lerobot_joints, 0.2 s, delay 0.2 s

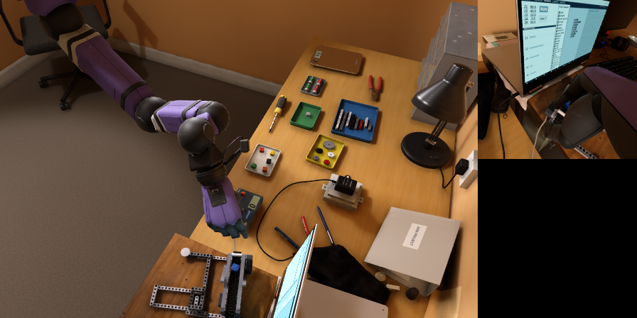R joints 14 59 67 71 -76 -23, 682 -270 871, 32 18 -93, 51 -86 1, 9, tips 15 28 122, 15 67 123, 7 36 87, -9 31 78, -18 32 70. Torso joints 194. Base. Camera 841 -663 1584, -27 60 -75, 91 42 1
{"j1.pos": 14.3, "j2.pos": 59.4, "j3.pos": 67.1, "j4.pos": 70.9, "j5.pos": -76.5, "j6.pos": -23.2, "grip.pos": 9, "thumb_x.pos": 15.2, "thumb_y.pos": 28.2, "thumb_z.pos": 122.2, "index_x.pos": 15.1, "index_y.pos": 67.2, "index_z.pos": 122.8, "middle_x.pos": 6.6, "middle_y.pos": 36.2, "middle_z.pos": 86.9, "ring_x.pos": -8.5, "ring_y.pos": 31.3, "ring_z.pos": 78.0, "little_x.pos": -17.9, "little_y.pos": 31.8, "little_z.pos": 69.9, "t1.pos": 194.3, "forward.pos": 0.0, "left.pos": 0.0, "turn_left.pos": 0.0}

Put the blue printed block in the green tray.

{"j1.pos": 17.8, "j2.pos": 69.3, "j3.pos": 44.9, "j4.pos": 64.7, "j5.pos": -67.6, "j6.pos": -10.7, "grip.pos": 9, "thumb_x.pos": 15.3, "thumb_y.pos": 27.9, "thumb_z.pos": 122.3, "index_x.pos": 14.3, "index_y.pos": 66.9, "index_z.pos": 122.8, "middle_x.pos": 6.6, "middle_y.pos": 36.1, "middle_z.pos": 86.9, "ring_x.pos": -8.5, "ring_y.pos": 31.0, "ring_z.pos": 77.1, "little_x.pos": -17.4, "little_y.pos": 32.2, "little_z.pos": 70.4, "t1.pos": 194.3, "forward.pos": 0.0, "left.pos": 0.0, "turn_left.pos": 0.0}
